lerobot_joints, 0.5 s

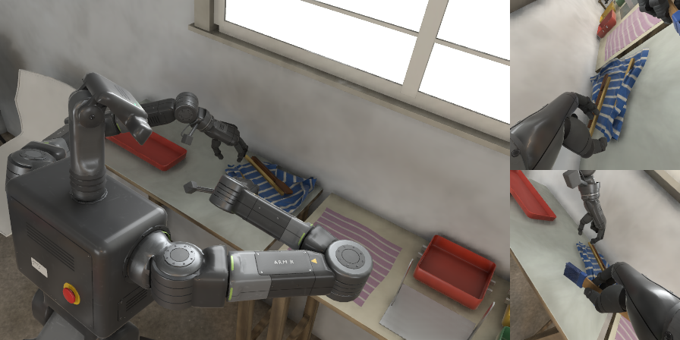R joints 93 50 -83 142 44 -80 71, 420 -101 873, 18 3 -98, 91 37 17, 0, tips 30 49 121, 24 60 127, 5 46 123, -10 43 56, -22 42 51. L joints 79 34 -63 93 70 -60 -13, 603 67 855, 25 -1 -97, -45 88 -13, 44, tips 15 -18 124, 24 -76 125, 6 -77 126, -10 -40 66, -21 -39 60. Torso joints 180. Base. Camera -319 -608 1757, 65 41 -64, 58 -81 7
{"right_j1.pos": 93.0, "right_j2.pos": 49.8, "right_j3.pos": -83.5, "right_j4.pos": 141.9, "right_j5.pos": 43.5, "right_j6.pos": -80.0, "right_j7.pos": 71.1, "right_grip.pos": 0, "right_thumb_x.pos": 29.6, "right_thumb_y.pos": 49.1, "right_thumb_z.pos": 120.5, "right_index_x.pos": 24.3, "right_index_y.pos": 59.7, "right_index_z.pos": 127.1, "right_middle_x.pos": 5.4, "right_middle_y.pos": 46.0, "right_middle_z.pos": 123.3, "right_ring_x.pos": -9.9, "right_ring_y.pos": 43.1, "right_ring_z.pos": 56.2, "right_little_x.pos": -22.0, "right_little_y.pos": 42.2, "right_little_z.pos": 51.2, "left_j1.pos": 78.7, "left_j2.pos": 33.8, "left_j3.pos": -62.5, "left_j4.pos": 93.0, "left_j5.pos": 69.7, "left_j6.pos": -59.6, "left_j7.pos": -13.4, "left_grip.pos": 46, "left_thumb_x.pos": 15.1, "left_thumb_y.pos": -17.6, "left_thumb_z.pos": 124.5, "left_index_x.pos": 23.7, "left_index_y.pos": -76.3, "left_index_z.pos": 125.4, "left_middle_x.pos": 6.2, "left_middle_y.pos": -76.5, "left_middle_z.pos": 125.6, "left_ring_x.pos": -9.9, "left_ring_y.pos": -40.0, "left_ring_z.pos": 66.4, "left_little_x.pos": -21.5, "left_little_y.pos": -39.1, "left_little_z.pos": 60.0, "t1.pos": 179.9, "forward.pos": 0.0, "left.pos": 0.0, "turn_left.pos": 0.0}

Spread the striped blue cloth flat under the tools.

{"right_j1.pos": 93.0, "right_j2.pos": 49.8, "right_j3.pos": -83.4, "right_j4.pos": 141.9, "right_j5.pos": 43.5, "right_j6.pos": -80.0, "right_j7.pos": 71.1, "right_grip.pos": 0, "right_thumb_x.pos": 20.3, "right_thumb_y.pos": 78.2, "right_thumb_z.pos": 101.9, "right_index_x.pos": 17.6, "right_index_y.pos": 29.9, "right_index_z.pos": 113.1, "right_middle_x.pos": 5.3, "right_middle_y.pos": 42.9, "right_middle_z.pos": 121.5, "right_ring_x.pos": -10.0, "right_ring_y.pos": 43.0, "right_ring_z.pos": 56.8, "right_little_x.pos": -20.9, "right_little_y.pos": 41.5, "right_little_z.pos": 51.3, "left_j1.pos": 78.4, "left_j2.pos": 32.5, "left_j3.pos": -62.8, "left_j4.pos": 93.7, "left_j5.pos": 61.6, "left_j6.pos": -62.3, "left_j7.pos": 2.3, "left_grip.pos": 46, "left_thumb_x.pos": 15.2, "left_thumb_y.pos": -17.3, "left_thumb_z.pos": 124.5, "left_index_x.pos": 23.7, "left_index_y.pos": -76.4, "left_index_z.pos": 125.4, "left_middle_x.pos": 6.1, "left_middle_y.pos": -76.6, "left_middle_z.pos": 125.6, "left_ring_x.pos": -10.7, "left_ring_y.pos": -40.1, "left_ring_z.pos": 66.0, "left_little_x.pos": -20.7, "left_little_y.pos": -39.1, "left_little_z.pos": 59.3, "t1.pos": 179.9, "forward.pos": 0.0, "left.pos": -0.1, "turn_left.pos": 0.0}
